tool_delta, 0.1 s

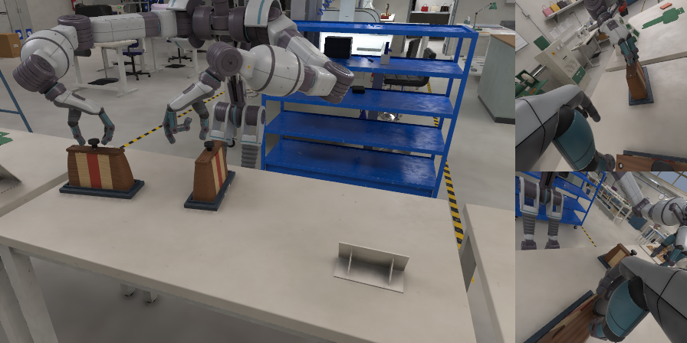R -536 442 1130, 1 100 -2, 97 -1 25, 49, tips 21 23 153, 34 92 154, 9 92 154. L -208 393 1031, 0 100 0, 94 0 35, 46, tips 21 -13 152, 22 -103 153, 9 -54 92. Base. Camera 627, 0 44 90, 100 -1 0

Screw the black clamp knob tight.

R499501500501502442499t500500500i500500500m500501500 L500500499500500500499t500500500m500500500 B500500500
